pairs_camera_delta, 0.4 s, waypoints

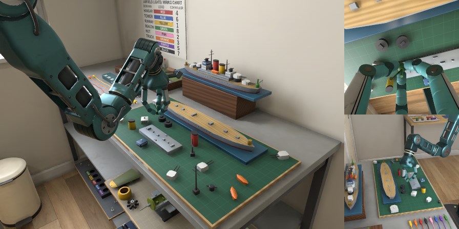R -53 -16 926, 5 90 44, -16 44 -88, 12, tips 0 -14 152, 12 7 152, -12 7 152. Base. Camera 491, -5 -89 -46

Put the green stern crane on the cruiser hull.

position x=+33 y=-54 z=+105 rotation rx=+0.7 ry=+2.9 rz=+1.0 grip=-12 thumb thumb_x=+0 thumb_y=+2 thumb_z=-1 index index_x=-3 index_y=-2 index_z=-1 middle middle_x=+3 middle_y=-2 middle_z=-1 | base forward=+0 left=+0 turn_left=+0.0
